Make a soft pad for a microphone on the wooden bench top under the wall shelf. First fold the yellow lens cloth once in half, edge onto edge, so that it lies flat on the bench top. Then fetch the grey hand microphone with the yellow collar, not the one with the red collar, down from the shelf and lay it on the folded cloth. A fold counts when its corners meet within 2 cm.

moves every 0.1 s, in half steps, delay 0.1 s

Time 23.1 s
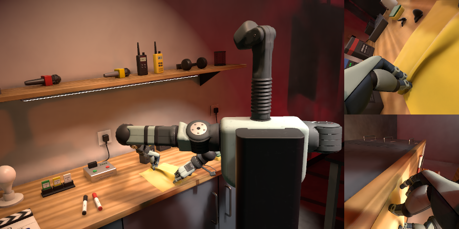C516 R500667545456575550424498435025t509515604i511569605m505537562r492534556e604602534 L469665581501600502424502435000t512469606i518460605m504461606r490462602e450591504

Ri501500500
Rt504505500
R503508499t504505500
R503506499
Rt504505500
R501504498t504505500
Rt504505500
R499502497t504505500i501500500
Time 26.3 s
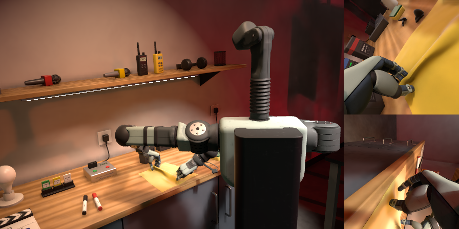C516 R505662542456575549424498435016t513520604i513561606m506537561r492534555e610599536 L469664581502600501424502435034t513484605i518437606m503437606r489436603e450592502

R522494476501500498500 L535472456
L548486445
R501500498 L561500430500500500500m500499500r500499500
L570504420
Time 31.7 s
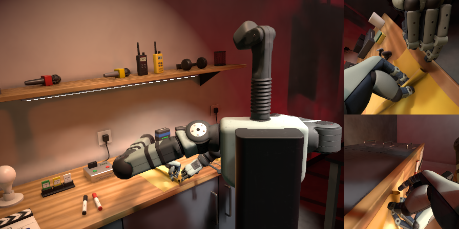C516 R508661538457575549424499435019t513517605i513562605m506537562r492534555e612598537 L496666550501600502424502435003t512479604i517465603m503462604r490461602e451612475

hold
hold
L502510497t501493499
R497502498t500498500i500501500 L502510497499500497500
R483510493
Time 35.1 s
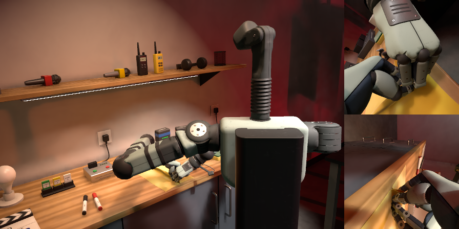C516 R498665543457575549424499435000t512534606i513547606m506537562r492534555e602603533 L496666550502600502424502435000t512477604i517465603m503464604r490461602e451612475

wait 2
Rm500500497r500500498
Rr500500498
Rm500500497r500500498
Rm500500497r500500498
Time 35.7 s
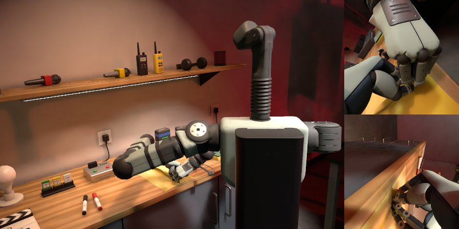C516 R498665543457575549424499435000t512535606i513546606m506537557r492534551e602603533 L496666550502600502424502435000t512477604i517465603m503464604r490461602e451612475

Rr500500498
Rm500500498r500501498
Rm500501498r500501498
hold
Rr500501499
Rr500501499
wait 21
L502504497t501494499i500499500m500499500r500499500
L502498497t501500500i501489503m500489502r499493500
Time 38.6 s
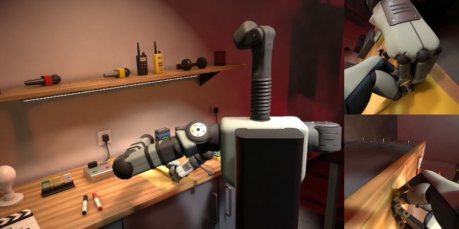C516 R498665543457575549424499435000t512535606i513546606m506538553r492536547e602603533 L496666550502600502424502435000t512477604i517465603m503464604r490461602e451612475

L499492497t500507500i501477503m499478502r499479501
L494486498t500511501i500477502m500477501r499479501
L484474506500500500500m501485500r500485500
L470468518499500502500i499489499m501489499r501492499
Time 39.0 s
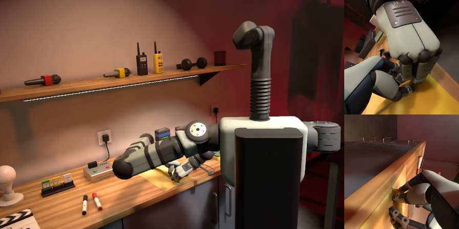C516 R498665543457576549424499435000t512535606i513546606m506538553r492536547e602603533 L495665550502600501424503435022t513481604i518446606m503446606r489445603e451612474

L462472537i500494500r501494499
L455484551499500502500i500496500
L448492564
L442496569
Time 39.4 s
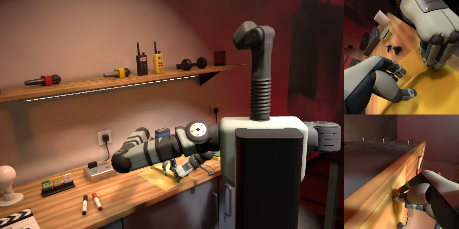C516 R498665543457576549424499435000t512535606i513546606m506538553r492536547e602603533 L486660559502600500424502435038t513486605i518436605m504435605r489435602e449605484

L439498570
L440498565
L451500553
L464506541
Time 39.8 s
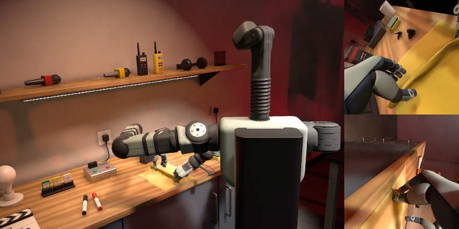C516 R498665543457576549424499435000t512535606i513546606m506538553r492536547e602603533 L475659572502600500424501435039t513486605i518435605m504435605r490435602e448598494

L477516530
L484520523
L491514513
L498504503502500501500
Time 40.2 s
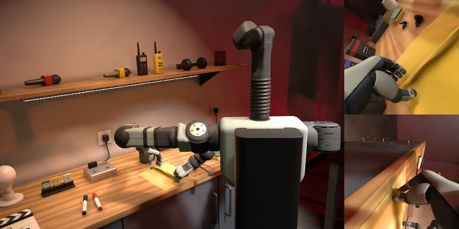C516 R498665543457576549424499435000t512535606i513546606m506538553r492536547e602603533 L469662580502600500424501435039t513486605i518435605m504435605r490435602e450592502

hold
hold
hold
hold
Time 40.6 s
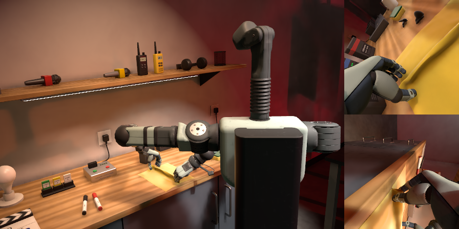C516 R498665543457576549424499435000t512535606i513546606m506538553r492536547e602603533 L468663581501600501424501435039t513486605i518435605m504435605r490435602e450591503

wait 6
L504504498t500496500i500503500m500503500r500503500
L504508498t500494500i500505500m500505500r500505500
L503508499t500494500i500505500r500505500
L503504499t500495500i500505500m500505500r500505500
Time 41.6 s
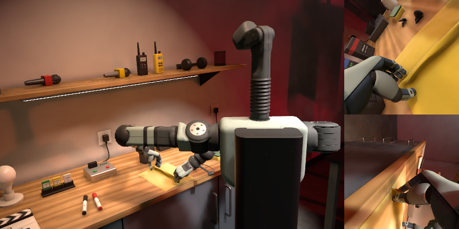C516 R498665543457576549424499435000t512535606i513546606m506538553r492536547e602603533 L469665581501600501424501435032t513483605i518439605m504438605r490438602e450591503

Lt500495500i500505500m500505500r500505500
Lt500496500i500505500m500505500r500505500
Lt500496500i500505500m500505500r500505500
Lt500496500i500505500m500505500r500505500
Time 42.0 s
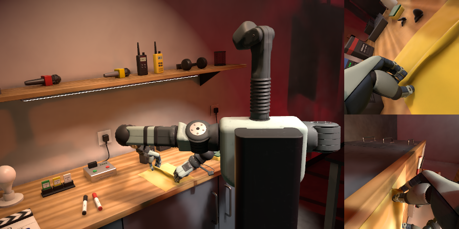C516 R498665543457576549424499435000t512535606i513546606m506538553r492536547e602603533 L469665581501600501424501435022t513478605i518444605m504443605r490443602e450591504

L501498498t500496500i500505500m500505500r500505500
Lt500495500i500505500m500505500r500505500
Lt500495500i500506500m500505500r500505500
Lt500495500i500506500m500505500r500505500
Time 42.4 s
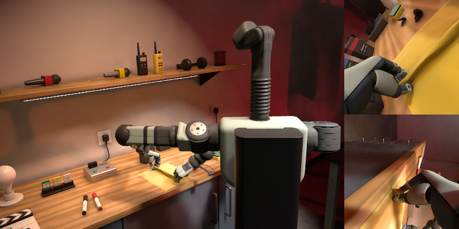C516 R498665543457576549424499435000t512535606i513546606m506538553r492536547e602603533 L469665581501600501424501435011t513473605i518450606m504449605r490449602e450591504

Lt499495500i500506500m500505500r500506500
Lt499495500i500506499m500505500r500506500
Lt500494500i500506499m500505500r500506500
Lt500494500i500506499m500505500r500506500
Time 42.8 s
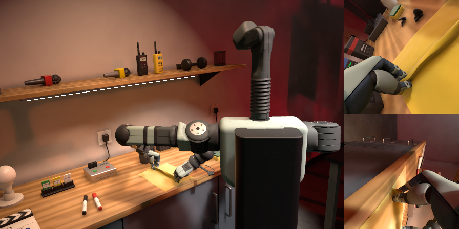C516 R498665543457576549424499435000t512535606i513546606m506538553r492536547e602603533 L469665581501600501424501435000t512468605i518456606m504456606r489457603e450591504

Lt500492499m500506499
Lt500493498i499504499m500502499
Lt501486496i499506498m500504498
Lt502484495i498508497m500504497
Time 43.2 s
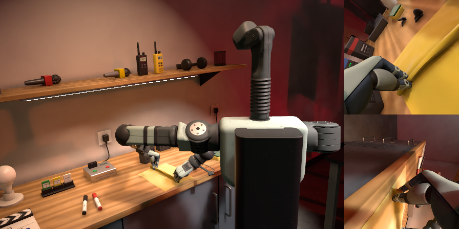C516 R498665543457576549424499435000t512535606i513546606m506538553r492536547e602603533 L469665581501600501424501435000t512468606i518457606m503458606r489462603e450591504

hold
hold
Lm501504498
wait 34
R503486499498500503500 L502484497
R503472499493502507500 L504472498
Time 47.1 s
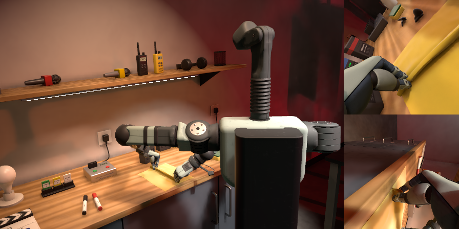C516 R498665543457576549424499435000t512535606i513546606m506538553r492536547e602603533 L469665581501600501424501435000t511467606i517457606m503458606r489462603e450591504

R501466498492502509500 L505464496
R499464497492502509500 L502464494
R496464492493502507500 L496462492
R492460490490502508500 L491462492
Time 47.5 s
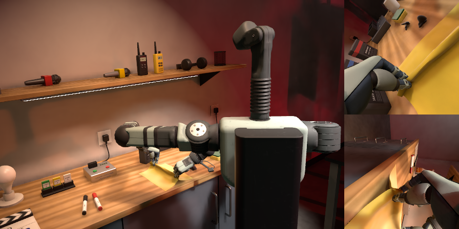C516 R498658543453576545423490436000t512535606i513546606m506538553r492536547e605602535 L469658581501600501424501435000t511467606i517457606m503458606r489462603e450591502

R487456486489502509500e500500500 L485458487499502502500
R483450483488502511500e498502499 L481452485
R481450482488502511500e494500498 L480446484
R481450485488502511500e494498498 L478448482499502502500
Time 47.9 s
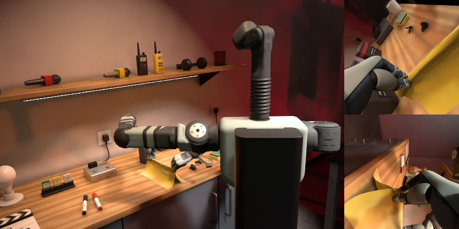C516 R494649540449576540423480439000t512535606i513546606m506538553r492536547e606601535 L465650579500600501423501436000t511467606i517457606m503458606r489462603e449591501

R483450486489502512500 L478450482
R484454484489502512500 L483456483
R491470489493502507500 L491472489498502499500
L497488493
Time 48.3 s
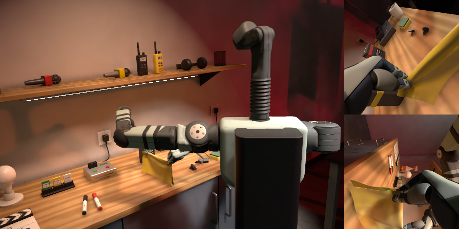C516 R490639537443575534424469442000t512535606i513546606m506538553r492536547e605600535 L461640576500600501423500436000t511467606i517457606m503458606r489462603e449591500

hold
hold
hold
hold
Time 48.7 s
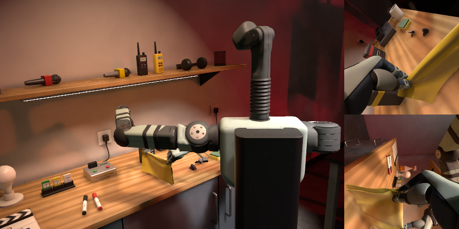C516 R490639537443575534424469442000t512535606i513546606m506538553r492536547e605600535 L461640575501600500422500437000t511467606i517457606m503458606r489462603e449590501

hold
R502498497
hold
hold
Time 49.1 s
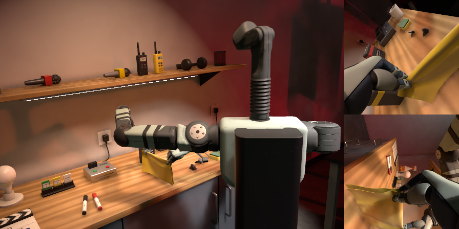C516 R490639537443575534424469442000t511535606i513546606m506538553r492536547e605600535 L461640575501600500422500437000t511467606i517457606m503458606r489462603e449590501

hold
hold
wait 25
R509502504 L510498507
R516508511499500497500 L517502514
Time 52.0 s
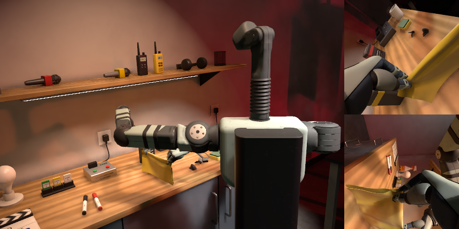C516 R490639537443575534424469442000t511535606i513546606m506538553r492536547e605600535 L461640576501600500422500437000t511467606i517457606m503458606r489462603e449590501

R522514518501500496500 L525508517
R525518520501498496500 L529514515
R527526521501498496500 L529522515502502501500
R530532521499500494500 L529530518
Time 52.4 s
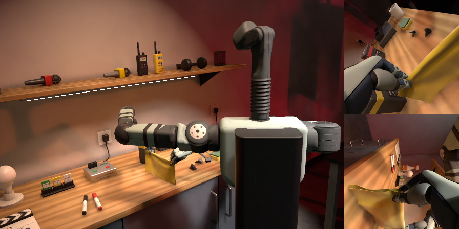C516 R495643541445576534424471442000t511535606i513546606m506538553r492536547e608600536 L465642580500600500422500437000t511467606i517457606m503458606r489462603e450589503

R533540523499500494500 L531536522
R537546523499498494500e517522500 L533542523
R536548525499498494500 L536548522500502500500
R536548522499500494500 L538550522
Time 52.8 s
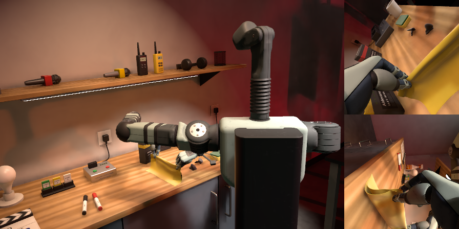C516 R501652546448579533423473442000t511535606i513546606m506538553r492536547e611602536 L472651585500600500422500438000t511467606i517457606m503458606r489462603e451587506

R536544522500500493500 L538546522
R534540521 L538542522
R531534522499498494500 L536534522503502499500
R532530520499498494500 L533528523
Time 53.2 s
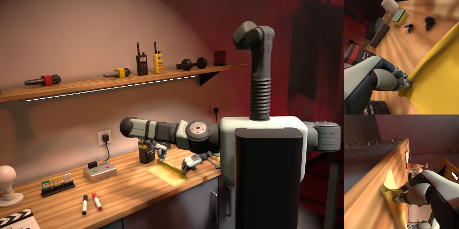C516 R508661552451581532422476441000t511535606i513546606m506538553r492536547e615605536 L479661590500600499421500439000t511467606i517457606m503458606r489462603e454585513

R528520519501500496500 L530518521
R527512517501500496500 L527510517500500500500
R526504515 L524502514
R523500513 L521498512
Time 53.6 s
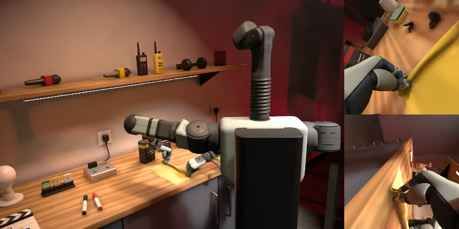C516 R514665556454583532422479441000t511535606i513546606m506538553r492536547e617606536 L485665594500600500420500439000t511467606i517457606m503458606r489462603e457585519

R513498506 L514498507
R506498499
R502498497
hold
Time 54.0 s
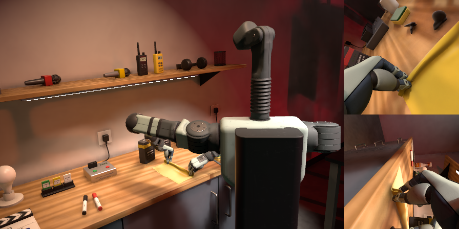C516 R516665558454583532422479441000t511535606i513546606m506538553r492536547e618605537 L487665596500600500421500439000t511467606i517457606m503458606r489462603e458584521

hold
hold
hold
R502498497
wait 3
R507496500 L506496499i500508497
R509494504t502508498i502491497m500499501r500500501 L508494503t502490497i500504499m500500499r500496500
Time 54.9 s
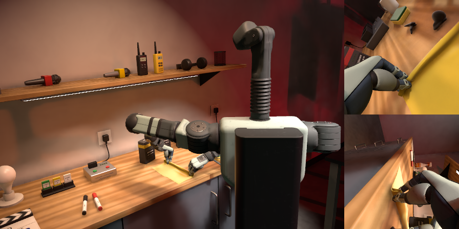C516 R516665557454583532422479441000t511535606i513546606m506538553r492536547e619605537 L487665596500600500421500439000t511467606i517457606m503458606r489462603e458584521

R513494506t502497499i500501499m500499506r500499504 L513494506t501501499i501493501m500492500r500491500
R514498507t502489499i499511500m500500507 L514496507t501509499i500487501m500488500r500486500
R516500509t501487499i498511499m500501506r500498506e506506499 L516498509t501511498i500487500m500489499r500486500
R516500511t500488499i499510499m500500505r500499505e506506499 L518498510m500491500
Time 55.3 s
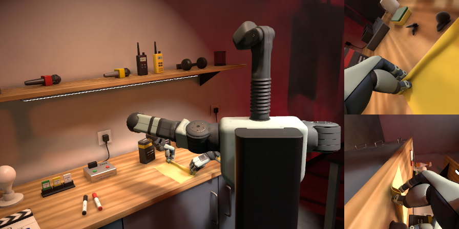C516 R519665559454583532422479441001t513530605i513551606m506537559r492535551e620604537 L490664598500600500420500439008t513471605i518451607m503450606r489452602e459584523

R518498513t500494499i500504499 L519496511r500494500
R521496512t500498500i500501500m500499501r500500502 L519494511t500502500i500498499
R518486510 L516486509r500498500
R514476505 L514474505
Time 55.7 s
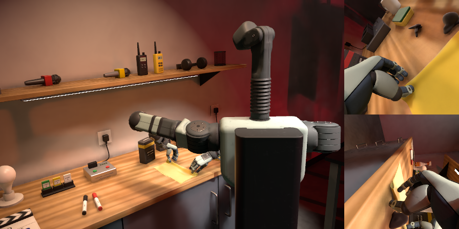C516 R522664562454583532422479441013t513522604i513557605m506537562r492534555e623605537 L493664601500600500420500439022t513478604i518444605m503443605r489444602e461583526

R510454502m499500500 L510452502
R507440500 L509440501
R504454498 L506456499
R502482497 L504482498
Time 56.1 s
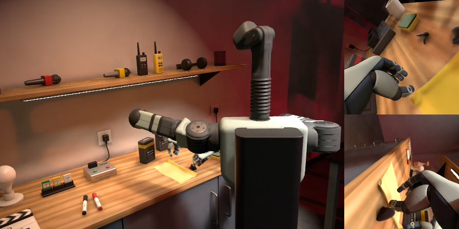C516 R524655563454583532422479441012t513522605i513557605m505537562r492534555e625599538 L495654602500600500420500439022t513478604i518444605m503443605r489443602e461580525

hold
hold
R502498497
L501498496t500502500i500498500m500498500r500498500
